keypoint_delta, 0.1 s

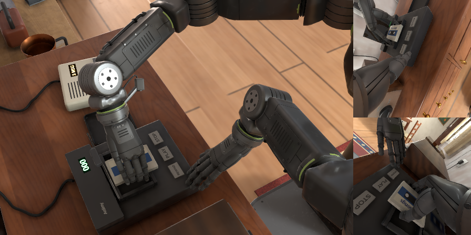R -89 686 414, 0 100 0, 48 0 -88, 65, tips 13 3 104, 17 86 105, 3 77 106, -11 77 102, -23 85 87. L 118 707 396, 24 95 -20, 96 -22 15, 26, tips 47 -87 62, 23 -123 79, 3 -129 85, -15 -122 82, -33 -104 71. Camera 758, 0 79 62, 100 0 0

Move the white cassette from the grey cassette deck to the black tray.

R499500500510501481490501518t501531496i500485503m500492500r500497500l500499501 L498503499500498500509498502i499501502m505503503r500501500l500499500
